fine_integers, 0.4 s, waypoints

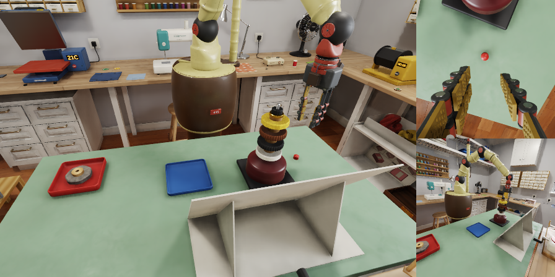R 651 166 182, -1 0 -100, -96 -27 1, 42. Base. Camera 1150 -380 547, -77 28 -57, 33 94 0
65104,16559,18151,24974,-18962,-60,4184,0,0,0

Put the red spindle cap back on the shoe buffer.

65136,16423,3502,29070,-12025,34,4184,-13,3,0
